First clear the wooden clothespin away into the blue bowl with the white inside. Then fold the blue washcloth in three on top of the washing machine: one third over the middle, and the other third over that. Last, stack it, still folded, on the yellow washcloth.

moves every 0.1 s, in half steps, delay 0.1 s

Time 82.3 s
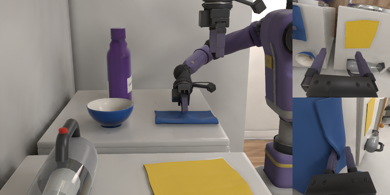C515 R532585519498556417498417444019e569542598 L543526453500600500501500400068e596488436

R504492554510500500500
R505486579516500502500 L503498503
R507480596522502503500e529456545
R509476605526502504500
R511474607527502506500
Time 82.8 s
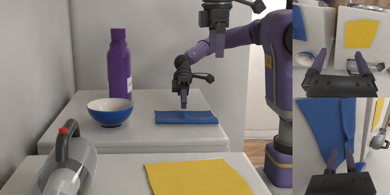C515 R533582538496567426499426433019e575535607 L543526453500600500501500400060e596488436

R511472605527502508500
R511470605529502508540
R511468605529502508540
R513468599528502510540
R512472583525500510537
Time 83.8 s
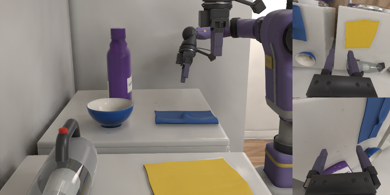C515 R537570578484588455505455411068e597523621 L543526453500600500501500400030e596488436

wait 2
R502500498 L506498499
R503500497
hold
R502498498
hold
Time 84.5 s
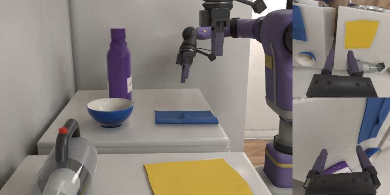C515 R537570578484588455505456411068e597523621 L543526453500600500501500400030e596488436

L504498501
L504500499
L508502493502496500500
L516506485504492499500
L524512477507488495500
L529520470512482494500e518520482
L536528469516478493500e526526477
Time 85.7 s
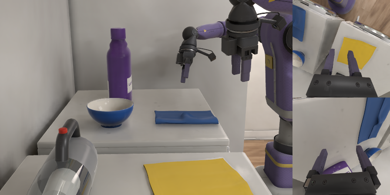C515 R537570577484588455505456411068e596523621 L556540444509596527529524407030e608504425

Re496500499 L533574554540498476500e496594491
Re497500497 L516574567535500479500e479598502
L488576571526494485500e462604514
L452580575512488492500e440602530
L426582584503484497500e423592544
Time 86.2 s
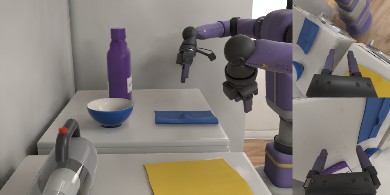C515 R537570577484588455505456411068e596523621 L560561459523578558541546421030e605531424

L414574602494488501500e407574559
L412558618487494505500e400552572
L415540631480498514500e397530584
L420522636475502521500e399510592
L428506638471506528500e404490599
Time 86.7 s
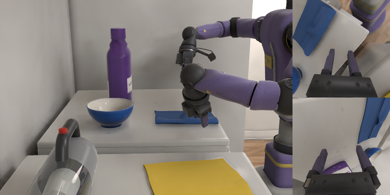C515 R537570578484588456505456410068e597523621 L536580492518584551545540420030e575549446

L437490634467508536500e415470604
L453478627469514538500e429456605
L480470618473522531500e442444602
L512470603474530517500e456434597
L534474579474532505500e470432590
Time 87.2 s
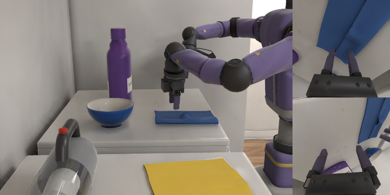C515 R537570578484588455505456411068e597523621 L523577525499597526525525407030e559540468

L539478554473530500500e485438577
L536480533471524500500e492442572
L526482520473516500500e501450562
L518484512479512502500e506458548
L513486505483508502500e505472540
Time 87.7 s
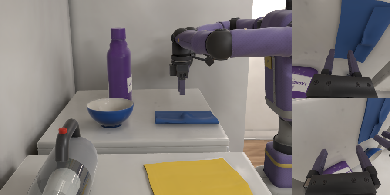C515 R537570578484588455505455411068e597523621 L531572540501600499500499400030e554523488

L510490500487504501500e506480528
L506494499494502501500
hold
hold
hold
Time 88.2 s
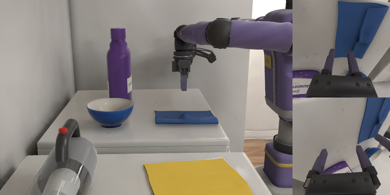C515 R537570578484588455505455411068e597523621 L533570541500599489496489401030e555517494

hold
L503498497
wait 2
L503524495
L503550495
L505558495
L505556497
L505554497
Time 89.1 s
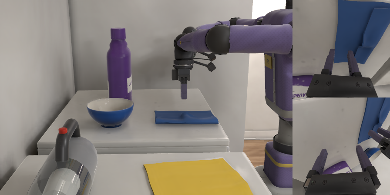C515 R537570578484588455505455411068e597523621 L533579540500599489496489401030e555523494

L505548497
L503536497
L503522497
L503510497
hold
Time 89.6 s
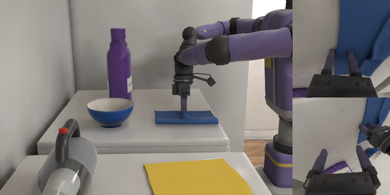C515 R537570578484588455505455411068e597523621 L533590540500599489496489401030e556529495

hold
L503504495498500502490
L502502490496500501490
L503502484494500499490
L502502482494500499490
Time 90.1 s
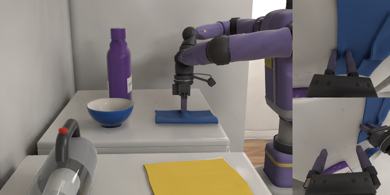C515 R537570578484588455505455411068e596523621 L533590540499599489496489401021e556529495

L502502482496500501492
L503502486496500501495
L504500493
hold
L503500495
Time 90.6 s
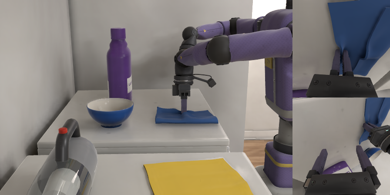C515 R537570578484588455505455411068e596523621 L533590537499599485496485401006e556529494

hold
L503500497500500500490
hold
hold
L503490495512500501500
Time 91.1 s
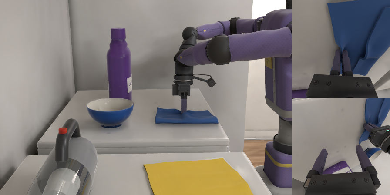C515 R537570578484588455505455411068e596523621 L533590537499599485496485401004e556529494

L504480491527500500500e491488449
L503474486533500499500e492488437
L503472484533500497500e499496432
L502472482535500498500e503504431
L500474480535500498500e507504432
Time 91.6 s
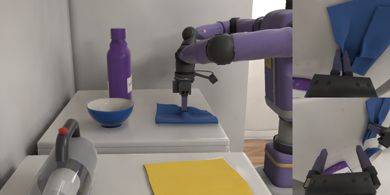C515 R537570578484588455505455411068e597523621 L533585535500600507496507400004e554527480

L501476476533500497500
L502478472533500499500
L502482472535500500500
L502484474535500498500
L502488474535500498500
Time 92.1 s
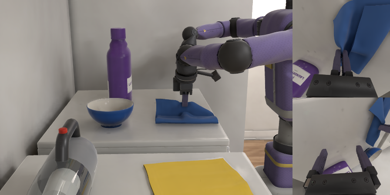C515 R537570578484588455505455411068e597523621 L533579529501592539496539408004e559529460

L502492474535500498500
L502498474533500497500
L502502474533500497500
L502508472535500500500
L501512469535500500500
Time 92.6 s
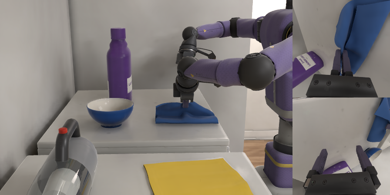C515 R537570578484588455505455411068e597523621 L533578522503575566497566425004e568536447

L500520471531500499500
L502528474525500499500
L502518484515500499500
L503506495506500499516
hold
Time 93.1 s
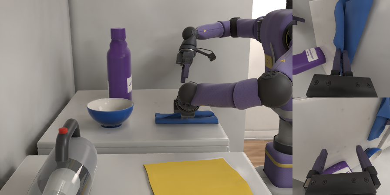C515 R537570578484588455505455411068e597523621 L532583515503556583498583444004e575545443

hold
L502498498
hold
hold
hold
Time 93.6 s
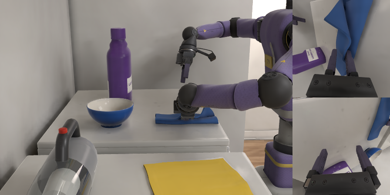C515 R537570578484588455505455411068e597523621 L532583515503556583498583444020e576545443

hold
hold
hold
L502498500
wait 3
L502496474496500501500
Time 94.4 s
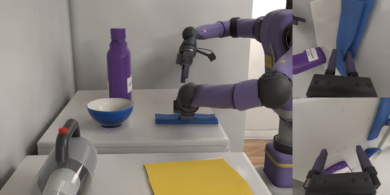C515 R537570578484588455505455411068e597523621 L532583515503556583498583444020e575545443

L503492451489500502520
L504486462482504508500
L507480485476508515500
L513480499477514520500e488468497
L516484503481518522500
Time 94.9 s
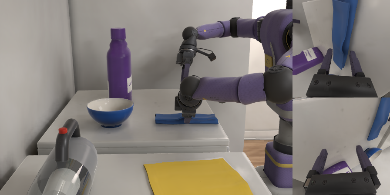C515 R537570578484588455505456411068e597523621 L533580508502568574489573433040e576538439

L515486505483522523500
L517486506483522523500
L517486506485524523500
L517488506485524523500
L519490506485524523500
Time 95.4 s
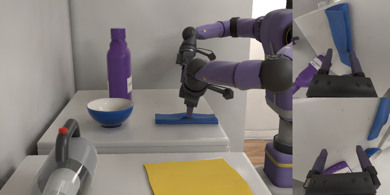C515 R537570578484588455505455411068e597523621 L536577510500578562462558428040e575535439

L520490504485526521500
L518490504485526521500
L517492506485526519500
L517494506483526519500
L517496506482526518500
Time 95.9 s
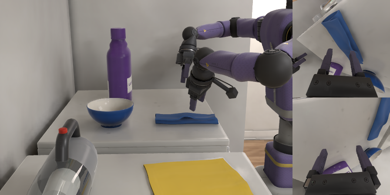C515 R537570578484588455505455411068e597523621 L541574511496586551435536433040e573532440

L517496506482526516500
L517498506482526515500
L518500504480528514500
L520502504480528514500
L519502506481528512500
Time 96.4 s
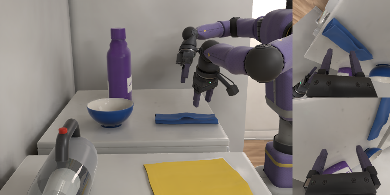C515 R537570578484588455505455411068e597523621 L545574513493593536416514448040e569530444

L520504504479528512500
L518506504479528512500
L517506506479528510500e479488530
L519506506480528508500e478486532
L520508504480528508500
